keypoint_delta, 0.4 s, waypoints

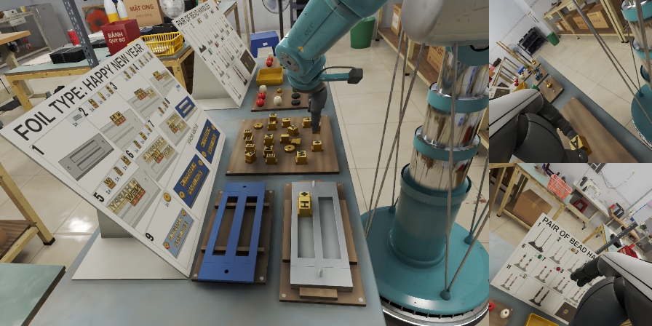R 78 60 954, 0 100 0, -92 0 38, 96, tips 15 -12 123, 21 106 124, 4 106 125. L 119 330 609, 0 100 1, -25 1 -97, 5, tips 15 -31 124, 16 -60 126, 6 -44 65. Base. Camera 379, -7 56 82, 99 13 0

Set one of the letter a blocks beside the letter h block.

R500500500 L491499461498501508503501494t501494499i501506498m500500500 B500500500
